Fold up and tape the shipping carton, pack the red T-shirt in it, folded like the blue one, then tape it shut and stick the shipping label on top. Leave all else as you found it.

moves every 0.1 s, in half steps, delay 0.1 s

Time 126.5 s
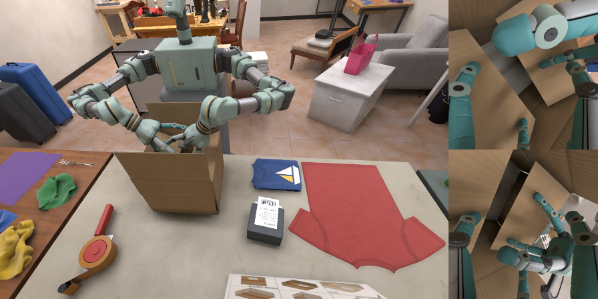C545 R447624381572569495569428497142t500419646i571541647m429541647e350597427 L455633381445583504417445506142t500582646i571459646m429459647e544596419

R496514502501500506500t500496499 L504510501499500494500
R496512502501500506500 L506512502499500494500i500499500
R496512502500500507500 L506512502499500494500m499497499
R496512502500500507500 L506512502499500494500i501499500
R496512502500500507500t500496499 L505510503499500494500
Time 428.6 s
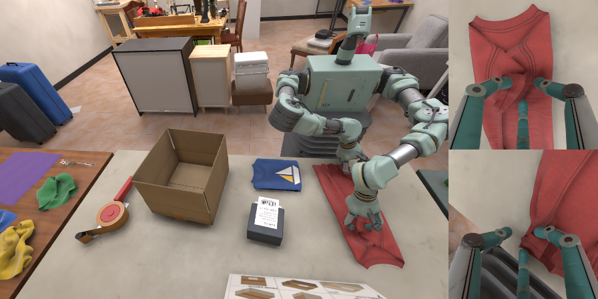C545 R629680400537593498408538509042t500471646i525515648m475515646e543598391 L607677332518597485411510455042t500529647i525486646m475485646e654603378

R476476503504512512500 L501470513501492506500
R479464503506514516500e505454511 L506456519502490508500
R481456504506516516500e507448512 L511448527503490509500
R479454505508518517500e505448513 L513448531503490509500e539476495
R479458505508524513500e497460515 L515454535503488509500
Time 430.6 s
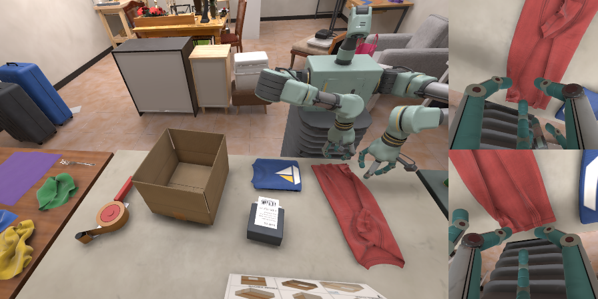C545 R607657398514599498441510580042t500471646i525515647m475515646e531576402 L629655375494600499437495423042t500529647i525486646m475485646e703593381

R482488498505520503500 L539494563504490505500
R486490500503518502500 L534496557504490505500
R488492499502514504500e498490506 L528498548
R491494499501512503500 L522498539503494502500
R494494498 L515498527
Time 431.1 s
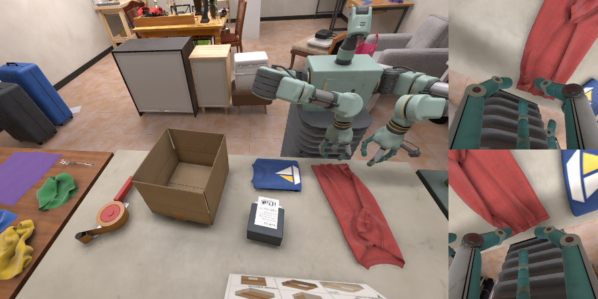C545 R604655397511599499453506588042t500471646i525515647m475515646e530575404 L636654388491600500443495418042t500529647i525486646m475485646e712595384

R494496501502506501500 L511498520502498501500
hold
hold
hold
hold
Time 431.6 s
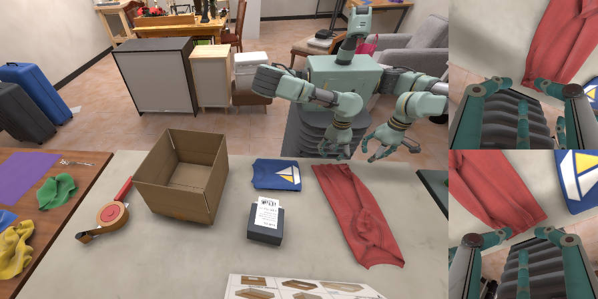C545 R603655397511599499456505590042t500471646i525515647m475515646e529574404 L638654391490599501444495417042t500529647i525486646m475485646e713596385

R498500503500498500500 L497500505500498500500
R493504503 L492504509
R486514503500494500500 L482512516500496500500
R480522501499492502500 L474520524500492500500
R477532501499490502500 L470530526500490500500
R477538501499490502500 L468540526498490499500
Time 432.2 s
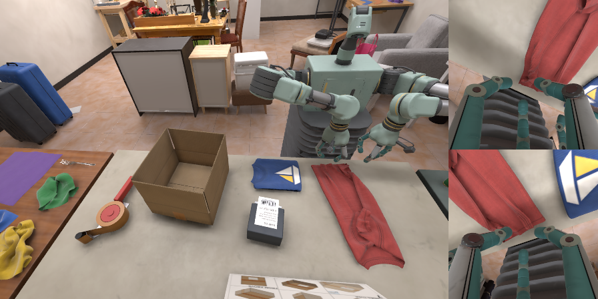C545 R601658397510599500453505588042t500471646i525515647m475515646e528576405 L635657393490599501447496415042t500529647i525486646m475485646e710597383

R481546504499490502500 L469548525498490499500
R483550503499490502500 L469552520500490500500
R489554502499490502500 L473556515500490500500
R493554503500492500500 L476558510500490500500
R498558503500494500500 L480562508
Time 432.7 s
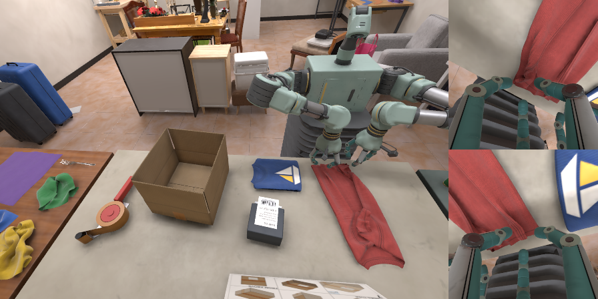C545 R597669397509600500446505584042t500471646i525515647m475515646e526582403 L629668397491600500453496412042t500529647i525486646m475485646e702604379

R501556503 L482562505
R501546503 L488550504
R502532501 L492536504
R501518503 L496520502
hold
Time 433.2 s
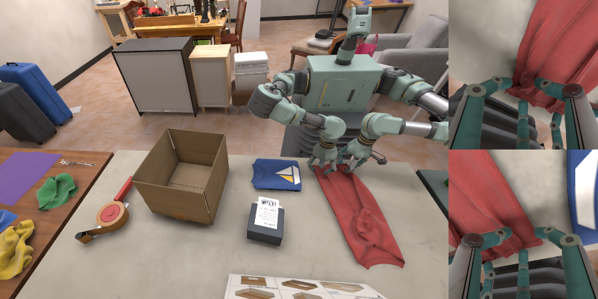C545 R597679397509600500445505583042t500471646i525515647m475515646e527589399 L626679398491600500455496411042t500529647i525486646m475485646e697613377

hold
hold
hold
R500504500501500503500 L501504503499500497500
R500510500499500504500 L502510501501500496500
R500516500500500507500 L502514501500500493500
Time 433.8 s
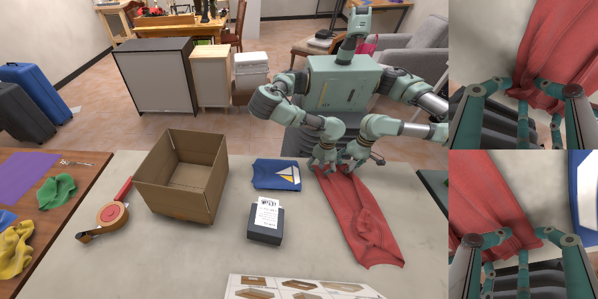C545 R597680397508600500445504583042t500471646i525515647m475515646e527590399 L625680398491600500455496411042t500529647i525486646m475485646e696614377

R502518501500500507500 L502516501500500493500
R502518501500500507500 L502518504500500493500
R502518501500500507500 L503518502499500494500
R500514500 L502514501
L502510501499500497500m500500501
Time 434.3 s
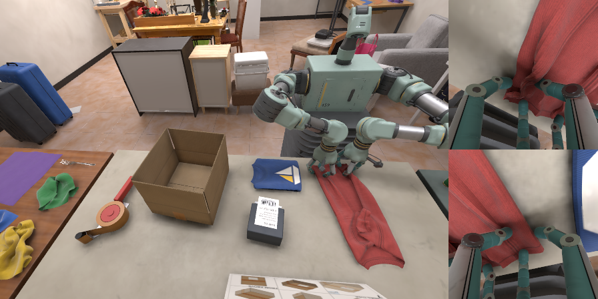C545 R597683397503600500445502583042t500471646i525515647m475515646e532592396 L626684398496600500455498411042t500529647i525486646m475486645e693615376

R499508502m499499501 L502508501
R499506502t500501500i496497499m501498500 L503506499
R499504502t500505499i492495497m505496499 Lm499499502
Ri491494497m507496499 L502504501
R499504502t500505499i494496498
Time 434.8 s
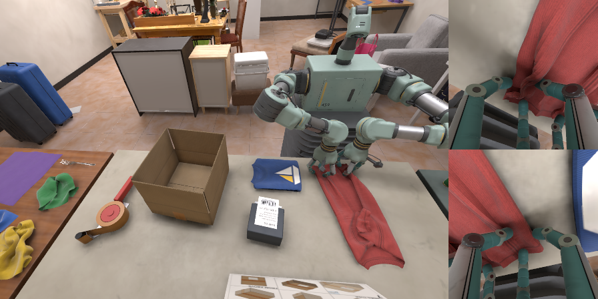C545 R597684396503600500445502583032t500474645i519511645m479512645e532592396 L626684398496600500455498411042t500529646i525486646m475486646e693615376

Rt500502500i498499500m502499500
Ri501500501 Lm499499502
Rt500500501i502501501m498501501
Rt500499501i502501501
Rm497501502 Lm499499502
Ri502501501
Rt500498501
R500502500t500502500i497499499m501499500 L503504499t500495500i496502500m504502501
R502502497t500505499i493496497m505497498 L501504496m504502500
R503504492t500507498i491495496m507496497 L498504492t500495500i496502500m505503500
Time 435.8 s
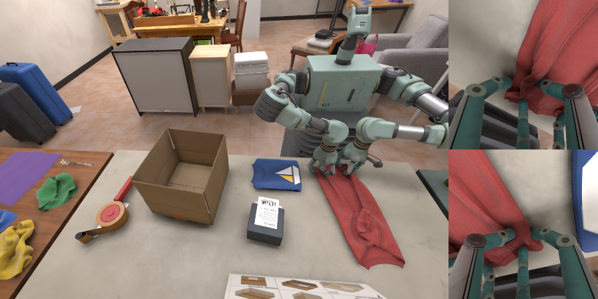C545 R597683396503600500445502583028t500477645i518511645m481511645e532592396 L626683398496600500455499411038t500527647i524486646m476487647e693615376

R504502491i492496497m507496498 L498504489t500495500i496502500m504503500
R504502491t500504499i495497498m505497499 L498502489t500495500i496502500m503502500
R506502492m504498499 L498502489t500495500i496502500m503502500
R507502490t500503500i497498499 L496502488t500495500i496502500m503502501
R505502489m503498499 L496502488t500496500i496503500
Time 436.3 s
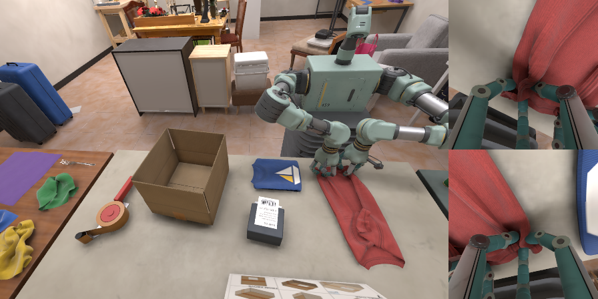C545 R598684394503600500445501583012t500484643i510506642m487508643e533592396 L625683395496600500455499411026t500519646i519489647m482489646e693615376

R504502491 L497504491t500496500i496503500m502502501
Rt500501500i497498499m503497499 Lt500496501i495503500m503503501
Rt500501500 L499502497t500496501i495503500
Lt500495500i494503499m503503500
Rt500502500m503498499 Lt500494499i494503499m498500500
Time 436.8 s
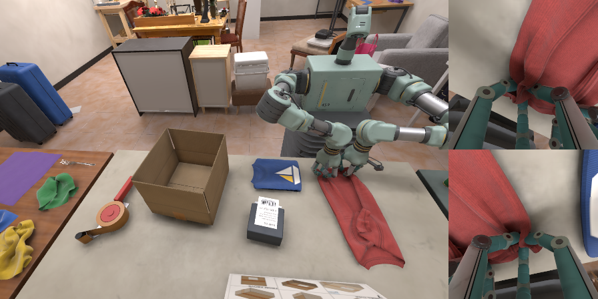C545 R598684393503600500445501583009t500486643i509505642m489507642e534592395 L624683394497600500455499411015t500513647i514492648m486491647e693614376

R500504500 L502504501t500493499i493504499
Rm503497499 Lt500495499
Ri497498499 Lt500497499i496503498m501502500
R499502502m503497499 Lt500494497i492506495m506505498
Lt500490495i488508493m510507496
Rt500502500 Lt500489495i486509492m511507495
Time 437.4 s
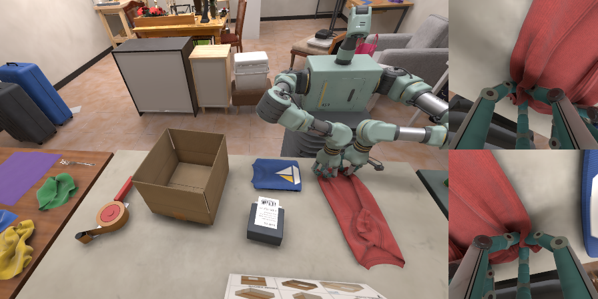C545 R598684393503600500445501583008t500487643i509505642m489507643e534592395 L624683393497600500455498411010t500509647i511493648m486491646e693614376

Ri496498499m504497499 Lt500490495m510506495
hold
Ri496497499 Lt500490495
Rt500505498i493495496m507494496 Lt500488493i484511490m512507493
Rt500514493i483490488m517489489 Lt500480487i475516481m521513485
Rt500521488i475486480m525485481 Lt500473481i467520471m529517477
Ri475486480m525485481 Li468521471m528517477
Rt500520488
hold
Ri475485480
Rm525485480
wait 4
R499502502
R500502500 L500500500
R498498499 L501496498
R499496497 L502494497
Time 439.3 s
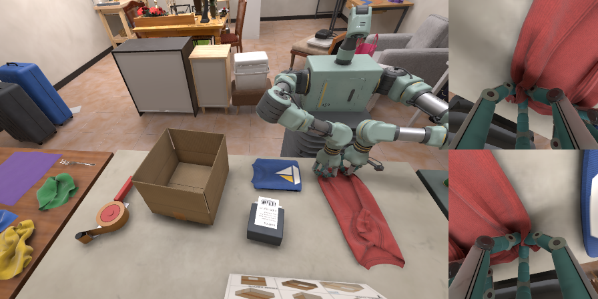C545 R598684392503600500445501583004t500489644i507504643m491506643e534592395 L624683393497600500455498411004t500507646i509493647m490493644e693614376

R499492494 L503490492501500503500
R500486490499502497500 L504486491
R499482487t500520487m525485480 L503480488
R499478487 L505478486501500503500
R498476484499500497500 L504474483501500503500
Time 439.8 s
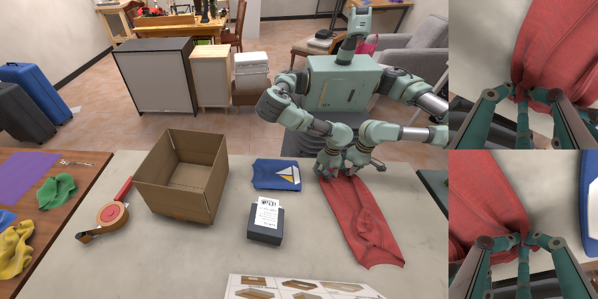C545 R598682390504600500445502584004t500489644i507504643m491506643e533591396 L625681391496600500455498411004t500507646i508493646m490494644e695612376

R499472480501500496500 L505474479499500504500
R500470476501500496500 L504470473
R499466470499500497500 L503468471
R500462464 L504462466499500502500
R501460462498500499500 L503460463
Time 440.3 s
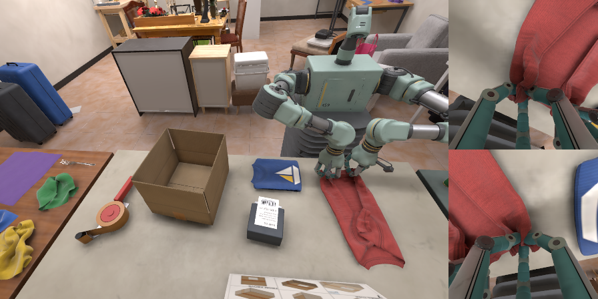C545 R598677386506600501445503584004t500489644i507504643m491506643e531589398 L626676386493600500455497411004t500507646i508493646m490494644e698609377

R504460459 L502458458
R504460459497500501500 L502458458498500499500
R503458456 L503460456
R503460456497500501500 L502460455497500501500
R503460456 L502460455497500501500
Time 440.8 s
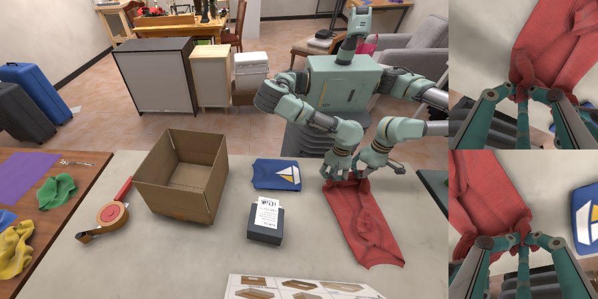C545 R599668376506600499445504584004t500489644i507504643m491506643e532584399 L626667376493600499455497411004t500507646i508493646m490494644e700602378

R504462455496500499500 L502460455
R503460453 L503460456497500501500
R503460453 L503460456496500499500
R502460455497500501500 L502460455
R502462455 L503462453
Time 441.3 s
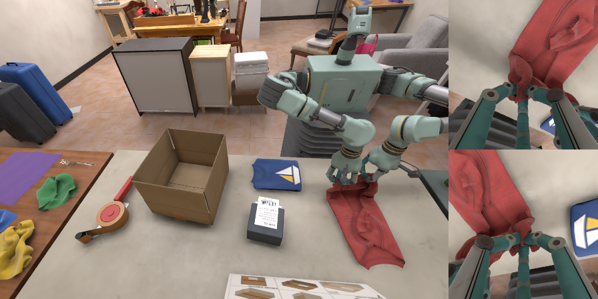C545 R599660365507600498446505584004t500489644i507504643m491506643e536581399 L627659366493600497455495411004t500507646i508493646m490494644e700596379

R502466455496500499500 L503466453497500501500
R503470453 L503472453
R502478455496500499500 L503478453496500499500
R502486455 L500486454496500499500
R502498455496500499500 L502496455496500499500
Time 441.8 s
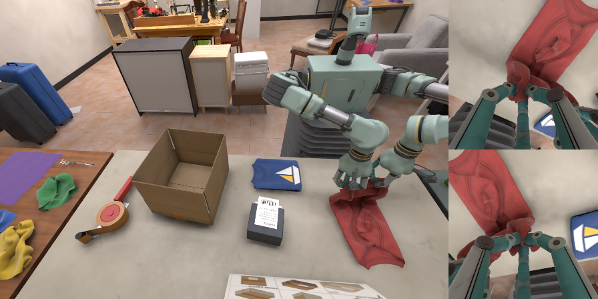C545 R600654356507600496445507583004t500489644i507504643m491506643e539579398 L628653357493600496455493411004t500507646i508493646m490494644e698593380

R502506455496500499500 L502506455496500499500
R502514455494500501500 L503514453496500499500
R500518454494500501500 L503520453493500500500
R500524454494500501500 L502522455
R502526455494500498500 L500524457493500500500
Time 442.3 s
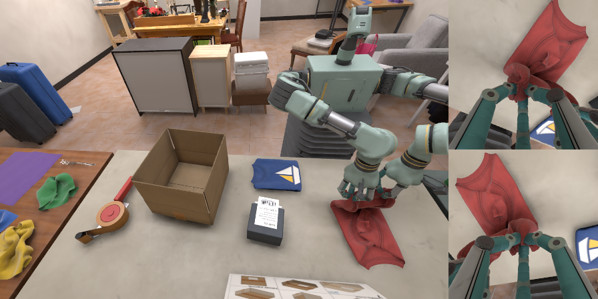C545 R600656346507600493445509583004t500489644i507504643m491506643e543582395 L628655346494600493454491411004t500507646i508493646m490494644e696594379

R502526458494500498500 L501526460
R500528461494500498500 L501528460496500499500
R500528464494500501500 L503530461496500499500
R502530465494500501500 L503530463494500501500
R502530465 L503530468494500501500
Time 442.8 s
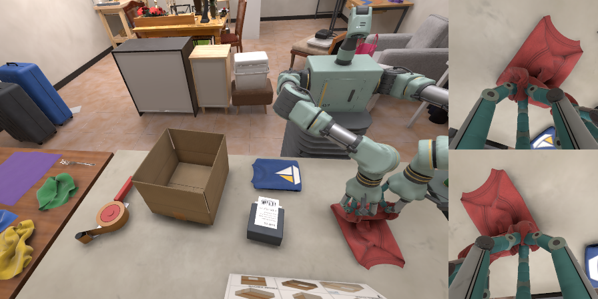C545 R601663335507599489445513583004t500489644i507504643m491506643e549590391 L629662336494599490454488412004t500507646i508493646m490494644e693599377

R501532470496500499500 L502532472
R500530471496500499500 L501530474496498499500
R500528476496500499500 L500530476496498499500
R501526481496500499500 L499526480496500499500
R501524484 L500524483
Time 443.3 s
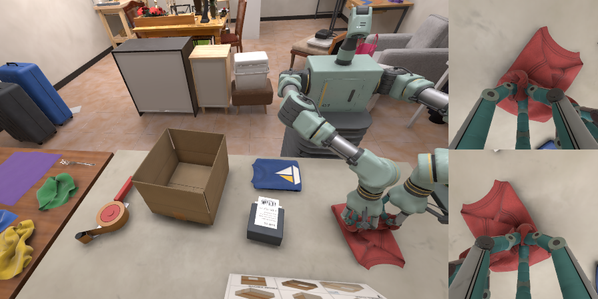C545 R601670328507599487445515582004t500489644i507504643m491506643e552596389 L629669329494599487455485412004t500507646i508493646m490494644e690604376

R501522488 L502522487497500501500
R501518488497500501500 L501520488
R500516493 L501514491497500501500
R499510494 L499510494
R499506497 L501506498
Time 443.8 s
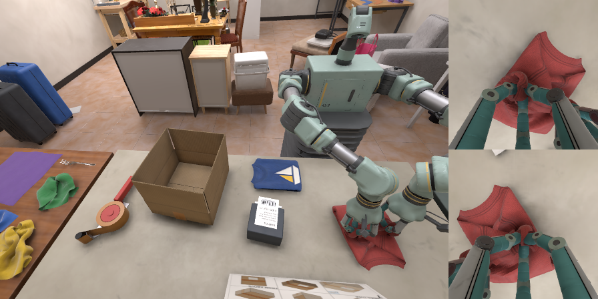C545 R601674325507599485445516582004t500489644i507504643m491506643e554599388 L629674326494599485455484412004t500507646i508493646m490494644e689607376

L501504498
hold
R501500503
hold
hold
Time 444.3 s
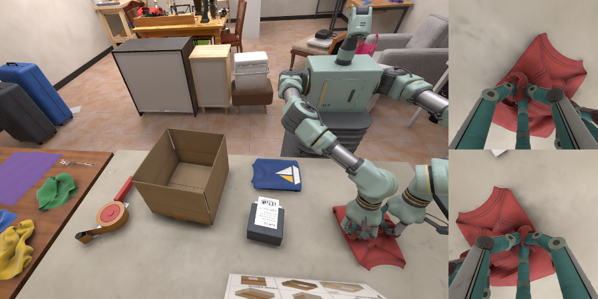C545 R601675324507599485445516582004t500489644i507504643m491506643e555600388 L629675325494599485454484413004t500507646i508493646m490494644e689608376

hold
Rt500520488 Li470520472m527516478
Rt500511493i485491488m515490488 Lt500485489i480514483m518511487
Rt500493500i505503499m496501499 Lt500507498i502502496m498500499
Rt500481502i519511503m482509503 Lt500521500i518492500m483491502
Rt500479503i522513504m479512504 Lt500525501i521490501m480488503
Rt500484503i519511504 Lt500521501i520490502m481488503
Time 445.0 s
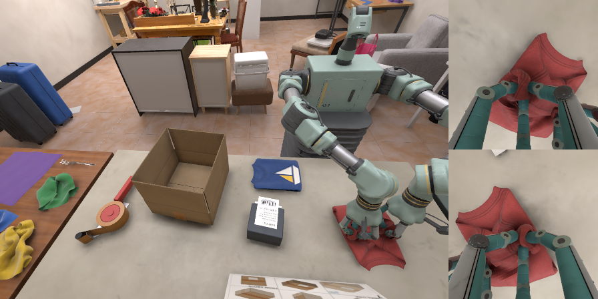C545 R602676324507599485445516582034t500473645i521512645m479512645e555600388 L629675325494599485454484413033t500525646i520488646m479488645e689608376

Rt500494501i508505501m492505501 Lt500508501i509495501m492495501
Rm498501500 Li502499500m498499500
Rt500501500 Lm501501500
Lt500499500
R499498502
L500498500
R500496500
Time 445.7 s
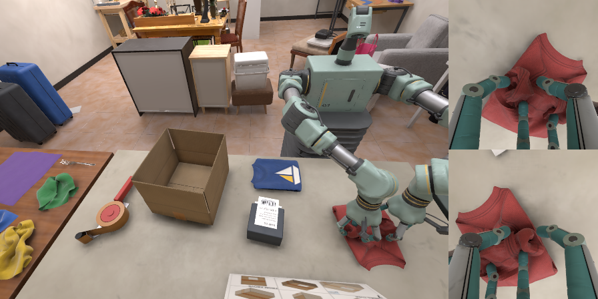C545 R601676324507599485445516582050t500467647i529517646m471516646e555600388 L629675325494599485454484413050t500533647i529484646m471484646e689608376

R501496498 L499496497
R501496496 L499496494
R500496493498500499500 L500496493498500499500
R500496490496500499500 L501496488
R500496483494500498500 L500494483494500498500
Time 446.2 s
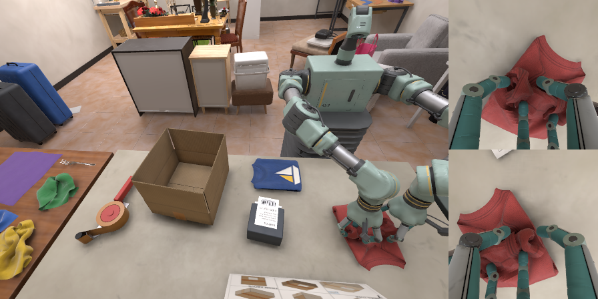C545 R602675323507599485445517582050t500468647i529517646m471516646e556601387 L629675323494599485454483413050t500533647i529484646m471484646e688608375

R500494476491500499500 L500492476491500499500
R499492470489500498500 L500492471488500499500
R500490468488500499500 L503490468488500499500
R501490474488500499500 L502490472488500499500
R502486479488500499500 L500486478488500499500
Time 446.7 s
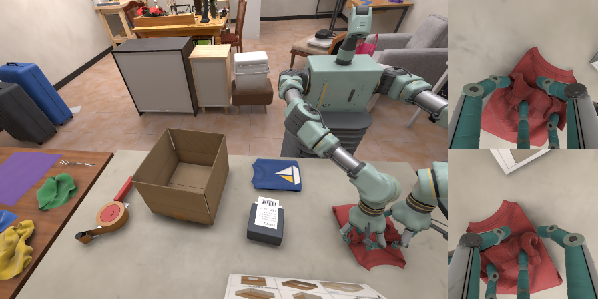C545 R602674316508597479445522581050t500468647i529517646m471516646e558602387 L630674317495597478454478414050t500533647i529484646m471484646e686608375

R501476488 L500476486
R500462493 L500464493
R498450496 L501452498
R498444499 L500444500
R498446503503500499500 L501444503502500501500
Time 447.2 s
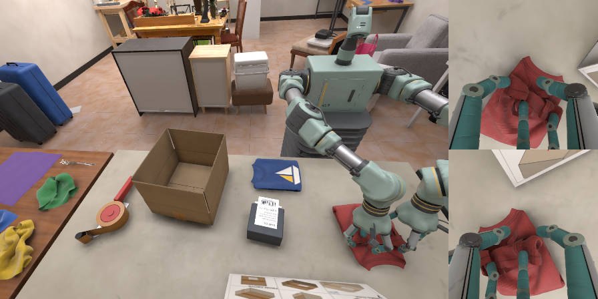C545 R602669313509596474445526580050t500468647i529517646m471516646e558600387 L630669314495597474454475415050t500533647i529484646m471484646e686605375

R499450509507500500500 L500452507506500502500
R498456518513500499500 L503456517511500502500
R498462528514500500500 L504462527515500503500
R496464541516500498500 L506462541516500501500
R493466553514500500500 L507464553516500501500
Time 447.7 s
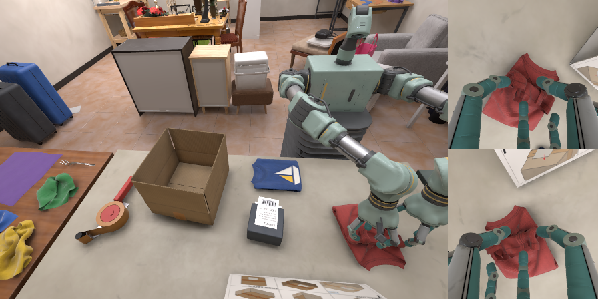C545 R602659316509598481446521581050t500468647i529517646m471516646e560594388 L630658317493598480455480413050t500533647i529484646m471484646e686598376

R490468568517500500500 L507466568516500501500
R492470576517500500500 L509468576516500501500
R491474581516500498500 L509474579516500501500
R490478578514500500500 L510480577514500500500
R492482572512500501500 L509484572513500502500
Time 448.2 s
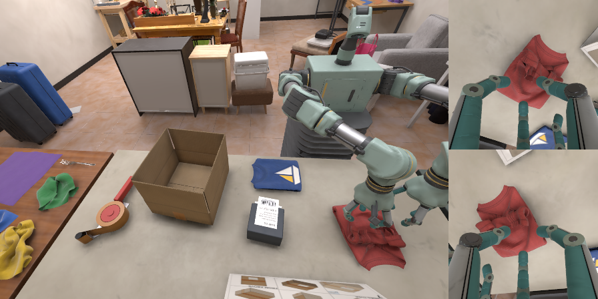C545 R600653330509599492445512583050t500468647i529517646m471516646e551586392 L632652331492599492455489412050t500533647i529484646m471484646e694593379

R492486565512500501500 L508488566512500501500
R493490556510500500500 L508490556509500501500
R495492547 L505490547507500500500
R495494535506500499500 L504492534
R496496524 L501494523
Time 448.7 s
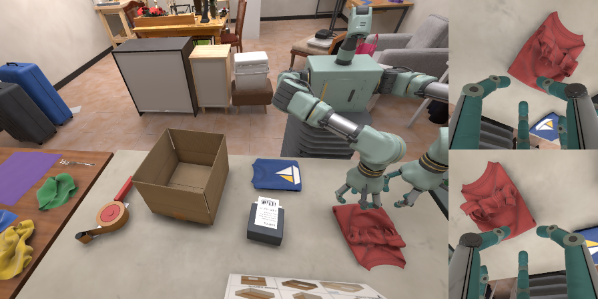C545 R598651342509600499445506584050t500468647i529517646m471516646e544582395 L633650343492600498455495411050t500533647i529484646m471484646e699592380

L500496514503500499500
hold
hold
hold
Lt500489500i491505500m490494500
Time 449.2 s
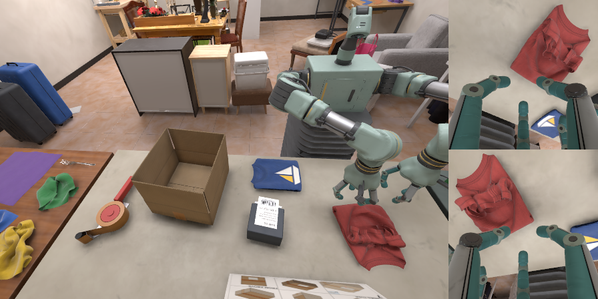C545 R598651344509600500446505584050t500468647i529517646m471516646e543582395 L633650346492600500455496411050t500533647i529484646m471484646e699592381

Lt500490503i493504502m486492501
Lt500490502i493504502m486492500
Lt500487500i493504502m490494500
Lt500487497i491505500
Lt500490498i490505499
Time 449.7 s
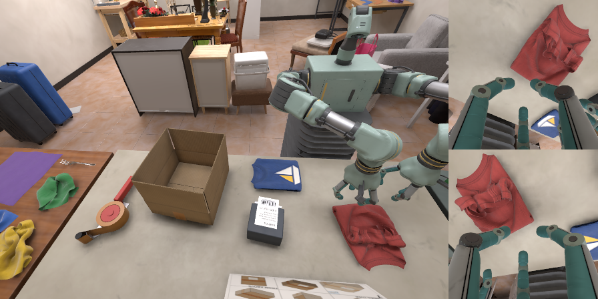C545 R598651344509600500445505584050t500468647i529517646m471516646e543582395 L633650346492600500455496411044t500517648i520489649m456475647e699592381

Li490505498
hold
hold
Li499501499
hold
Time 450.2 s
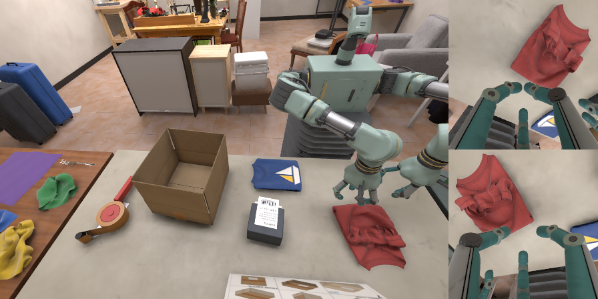C545 R598651344509600500445505584050t500468647i529517646m471516646e543582395 L633650346492600500455496411032t500510647i508495646m455474647e699592381

hold
Rt500510503i493496502m486508501
Rt500509503
Rt500512501i493496502m486508500
Rt500516497i493496501
Ri491495500
Ri490494499m498501500
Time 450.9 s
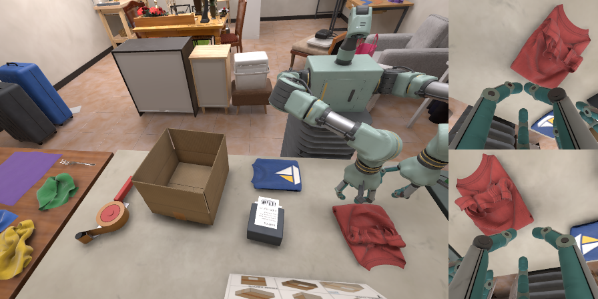C545 R598651344509600500445505584043t500485648i520512649m456525647e543582395 L633650346492600500455496411032t500510647i509495646m455474647e699592381

Rt500503500i490494498
hold
hold
hold
hold
